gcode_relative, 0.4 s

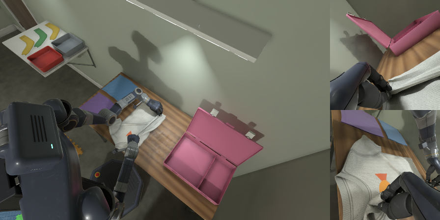R 313 84 32, 1 2 -100, 43 90 3, 0, tips 15 38 125, 22 51 126, 4 50 125, -12 47 122, -28 49 109. L 605 178 28, 23 -44 -87, -40 77 -50, 0, tips 14 -40 124, 22 -50 126, 5 -50 125, -13 -47 122, -28 -49 109. Base. Camera 252 -308 1161, 32 38 -87, 82 -56 6

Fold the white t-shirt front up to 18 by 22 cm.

T1 G91 G1 X0.0 Y0.0 Z0.0 A0.0 B0.0 C0.0 S14.7
T1 M100 (thumb) -4.4 -45.2 17.7
T1 M100 (index) 2.6 35.8 9.5
T1 M100 (middle) -0.7 25.0 5.0
T1 M100 (ring) -1.4 19.8 0.4
T1 M100 (little) -0.6 19.2 0.6
T2 G91 G1 X0.0 Y0.0 Z0.0 A0.0 B0.0 C0.0 S8.2
T2 M100 (thumb) -4.5 41.6 17.4
T2 M100 (index) 2.5 -33.2 10.1
T2 M100 (middle) -0.7 -21.9 4.9
T2 M100 (ring) 0.0 -15.3 0.6
T2 M100 (little) -0.6 -17.5 0.5
